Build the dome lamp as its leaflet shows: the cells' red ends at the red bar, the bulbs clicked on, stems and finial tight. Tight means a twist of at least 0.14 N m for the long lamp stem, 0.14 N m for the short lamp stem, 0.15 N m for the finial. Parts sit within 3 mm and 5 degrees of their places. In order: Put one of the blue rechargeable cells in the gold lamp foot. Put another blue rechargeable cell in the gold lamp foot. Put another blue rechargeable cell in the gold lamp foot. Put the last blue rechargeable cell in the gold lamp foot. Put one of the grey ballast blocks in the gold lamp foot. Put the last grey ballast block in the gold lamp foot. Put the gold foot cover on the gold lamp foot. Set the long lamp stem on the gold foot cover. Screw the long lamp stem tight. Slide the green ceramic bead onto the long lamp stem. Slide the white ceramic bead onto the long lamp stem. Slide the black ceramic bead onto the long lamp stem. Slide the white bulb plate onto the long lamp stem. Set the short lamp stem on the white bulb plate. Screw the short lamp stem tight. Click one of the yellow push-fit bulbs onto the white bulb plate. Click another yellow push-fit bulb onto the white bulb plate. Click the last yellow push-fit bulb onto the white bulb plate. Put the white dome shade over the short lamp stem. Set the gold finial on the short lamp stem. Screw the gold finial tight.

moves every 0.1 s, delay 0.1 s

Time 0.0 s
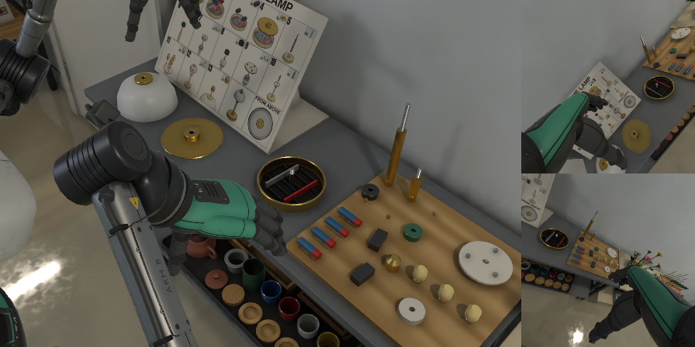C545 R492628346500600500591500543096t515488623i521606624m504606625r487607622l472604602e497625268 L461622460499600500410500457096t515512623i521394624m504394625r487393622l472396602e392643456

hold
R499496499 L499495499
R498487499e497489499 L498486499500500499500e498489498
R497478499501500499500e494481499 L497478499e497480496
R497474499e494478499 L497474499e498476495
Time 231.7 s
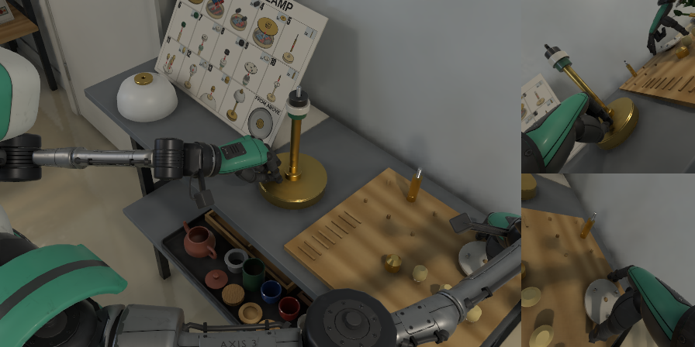C545 R600687385500600500526500597096t515488623i524604625m507607625r490540566l479539559e526634319 L510688431548586520421552467000t509446619i516442627m506456570r490458561l479460556e387679438

hold
hold
hold
hold
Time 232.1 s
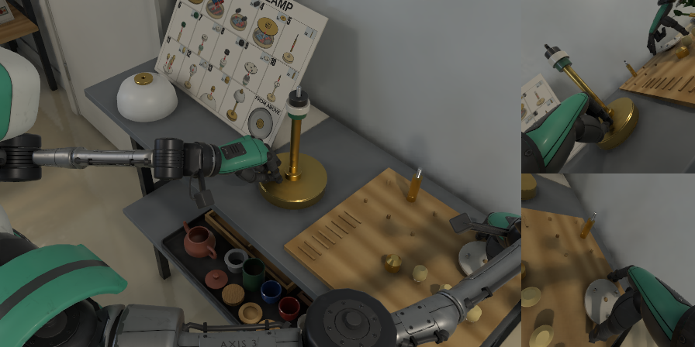C545 R600687385500600500526500597096t515488623i524604625m507607625r490540566l479539559e526634319 L510688431548586520421552467000t509446619i516442627m506456570r490458561l479460556e387679438

hold
hold
hold
hold
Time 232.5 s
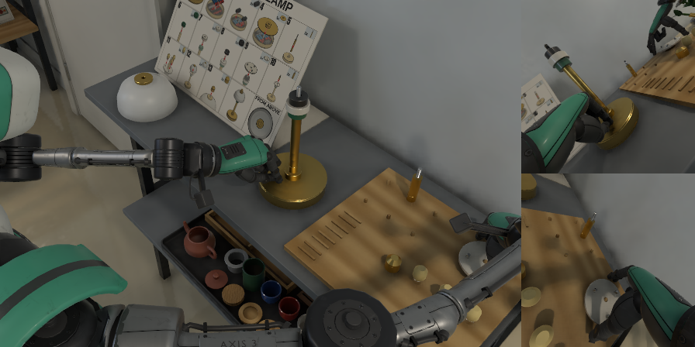C545 R600687385500600500526500597096t515488623i524604625m507607625r490540566l479539559e526634319 L510688431548586520421552467000t509446619i516442627m506456570r490458561l479460556e387679438

hold
hold
hold
hold
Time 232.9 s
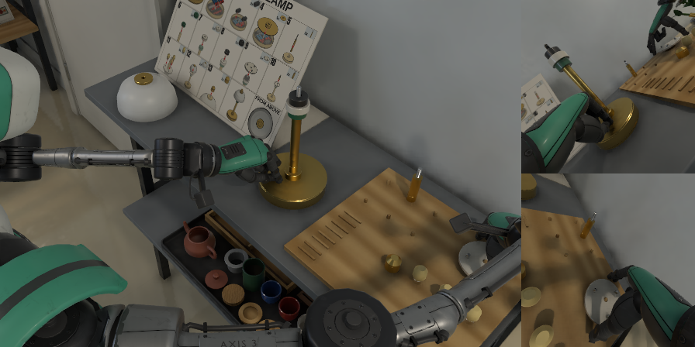C545 R600687385500600500526500597096t515488623i524604625m507607625r490540566l479539559e526634319 L510688431548586520421552467000t509446619i516442627m506456570r490458561l479460556e387679438

hold
hold
hold
hold
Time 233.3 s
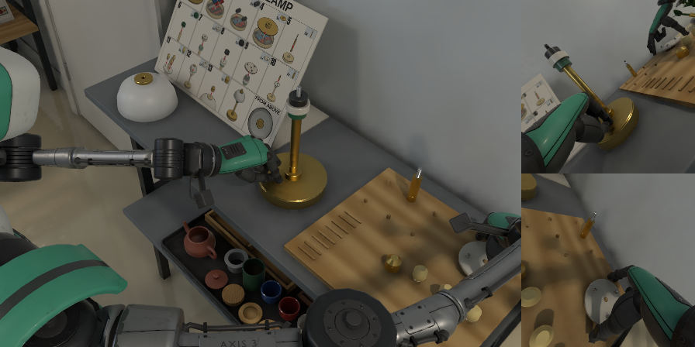C545 R600687385500600500526500597096t515488623i524604625m507607625r490540566l479539559e526634319 L510688431548586520421552467000t509446619i516442627m506456570r490458561l479460556e387679438

hold
hold
hold
R502503502t500511502i500495501m500495500
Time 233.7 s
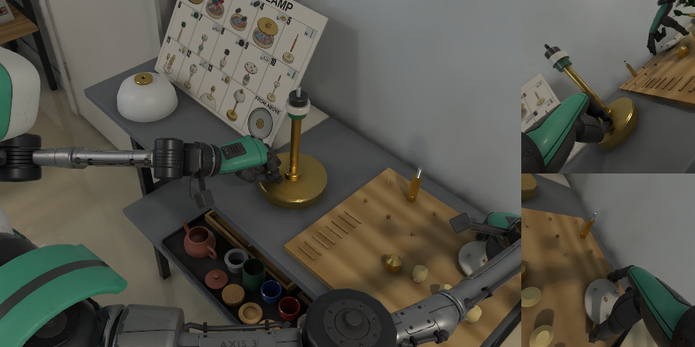C545 R600687385500600500526500597096t515488623i524604625m507607625r490540566l479539559e526634319 L510688431548586520421552467000t509446619i516442627m506456570r490458561l479460556e387679438

Ri500495501
R503503502i500496500m500495500
Rt500505500i500501499m500495500
R502503501t500499500i500507498m500495500
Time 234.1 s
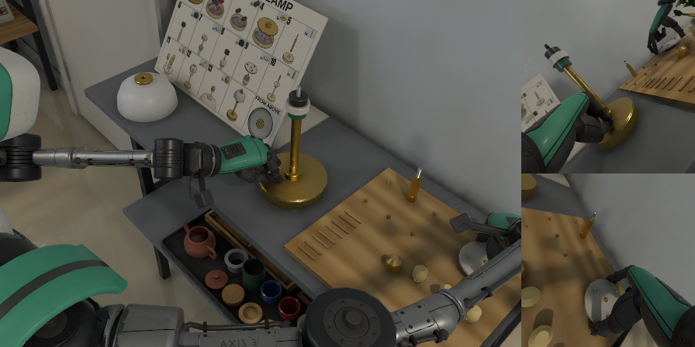C545 R600687385500600500526500597088t515496624i523597627m506601625r490540566l479539559e526634320 L510688431548586520421552467000t509446619i516442627m506456570r490458561l479460556e387679438

Rm500495500
Rt500499500m500495500
Rm500495500
Rm500495500
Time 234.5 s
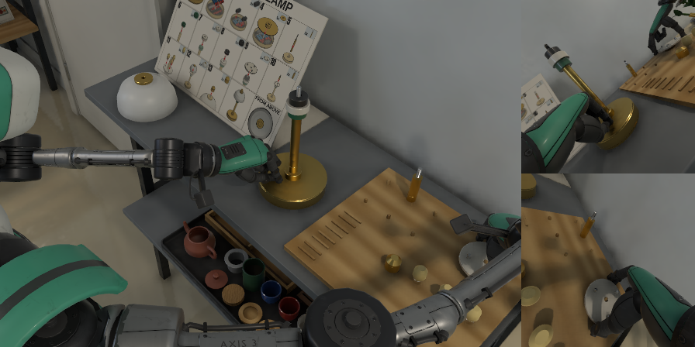C545 R600688385500600500526500597089t515495624i523603625m506595625r490540566l479539559e526634319 L510688431548586520421552467000t509446619i516442627m506456570r490458561l479460556e387679438

Rt500502500m500499500
R502502502t500509501i500497501m500497500r500500499l500500499
Rt500515502i500494502m500494500r500500497l500500497
Rt500517502i500493502m500491500l501500497
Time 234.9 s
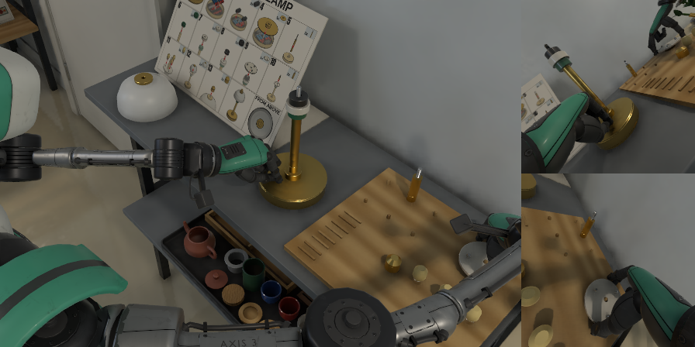C545 R600688385500600500526500597086t515498624i523602626m506595625r490540566l479539559e526634320 L510688431548586520421552467000t509446619i516442627m506456570r490458561l479460556e387679438

Rm500490500r500500497
Ri500496501m500488500r500500497l501501498
Rl501500498
Rr500500497l500500498
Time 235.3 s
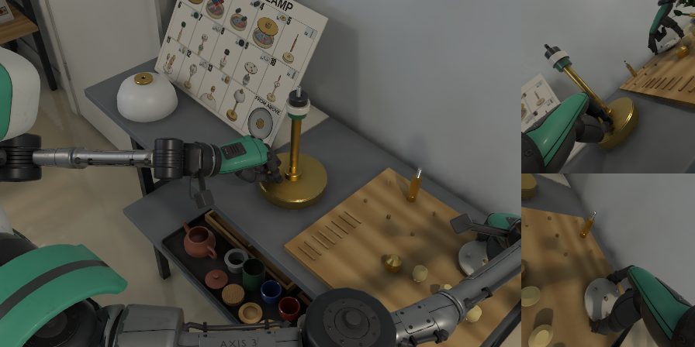C545 R600688385500600500526500597082t516500625i524598627m506595625r490540562l479540556e526634320 L510688431548586520421552467000t509446619i516442627m506456570r490458561l479460556e387679438

Rr500500497l500500498
hold
R502503502500499500500r500501497l500501498
hold
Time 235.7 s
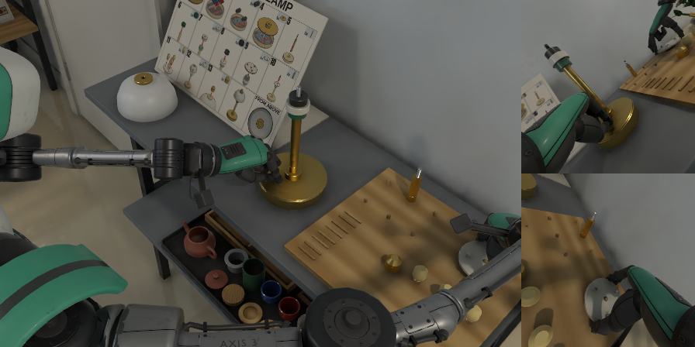C545 R600688385500600500525500597082t516499625i524597627m506594625r490540559l479540553e526634320 L510688431548586520421552467000t509446619i516442627m506456570r490458561l479460556e387679438

hold
R502502501500501501500r500501499l500501499
hold
R502502502
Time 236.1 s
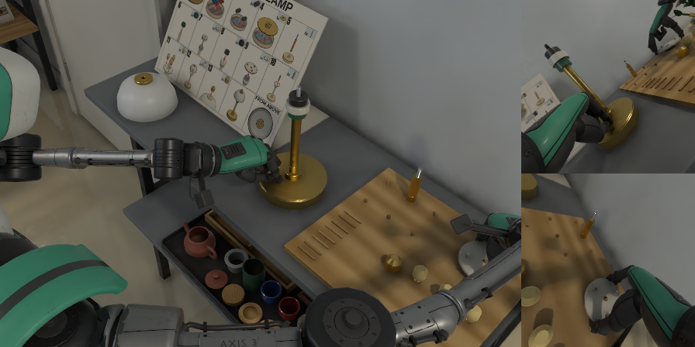C545 R600688385500600500526500597082t516499625i524597627m506594625r490541557l478541552e526634320 L510688431548586520421552467000t509446619i516442627m506456570r490458561l479460556e387679438

R502499502r499501499l500501499
R502495502
R502488502
R500482503
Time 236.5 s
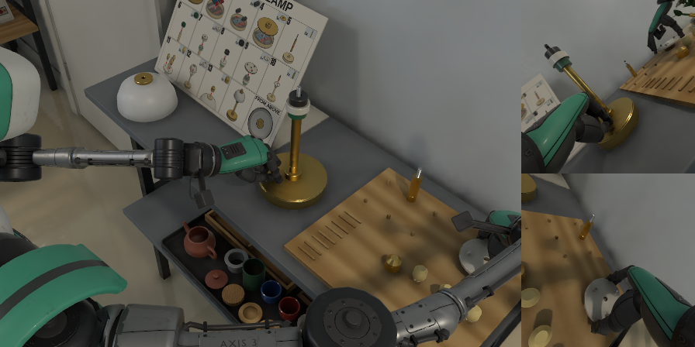C545 R600685385500600500526500597082t516499625i524597627m506594625r490542556l478542551e526634319 L510688431548586520421552467000t509446619i516442627m506456570r490458561l479460556e387679438

R494477506
R488475511499499500500
R478474518
R470474523500499501500t499515500r500501500
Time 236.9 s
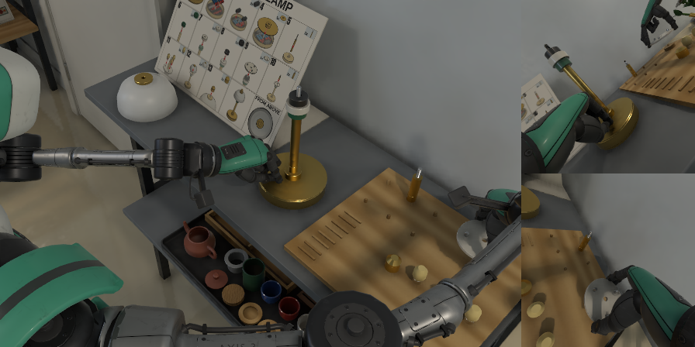C545 R594673389500600500525500597082t516499625i524597627m506594625r490542556l478542551e527629314 L510688431548586520421552467000t509446619i516442627m506456570r490458561l479460556e387679438

R465475526500498501500e499487488
R463475528
R462475529500498500500
R462475529500498501500
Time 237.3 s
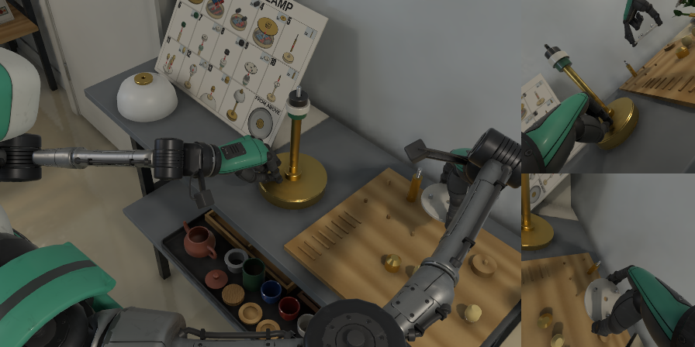C545 R579662399500600500523500597081t515500625i524597627m506594626r490543556l478542551e526625311 L510688431548586520421552467000t509446619i516442627m506456570r490458561l479460556e387679438

R463475529500498501500
R463475529e499487508
R462475529499498501500e498485511
R462475529499498501500e498486515
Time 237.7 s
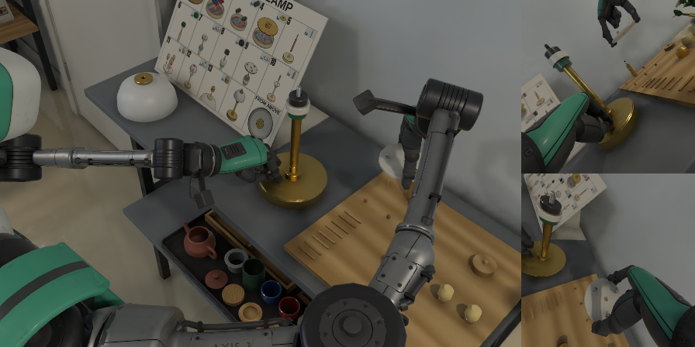C545 R559649412500600500520500598081t515500624i524597627m506594626r490543556l478542551e526618314 L510688431548586520421552467000t509446619i516442627m506456570r490458561l479460556e387679438

R463475529500498500500e498486518
R463475529500498500500e497486518
R463475528500498501500e495484521
R463476529500498501500
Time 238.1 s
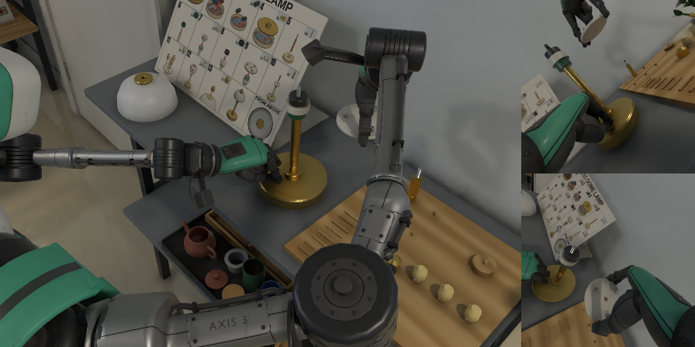C545 R542637424500600500517500599081t515500624i524597627m506594626r490543556l478542551e524612322 L510688431548586520421552467000t509446619i516442627m506456570r490458561l479460556e387679438

R462480529
R463484529500498500500
R469492525
R477501519500499501500
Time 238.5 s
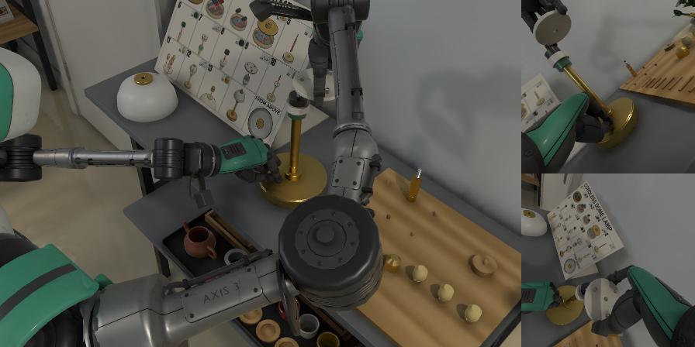C545 R525629435500600500514500599081t515500624i524597627m506594626r490543556l478542551e521607332 L510688432548586520421552467000t509446619i516442627m506456570r490458561l479460556e387679438

R487507512
R496508507
hold
R502503502
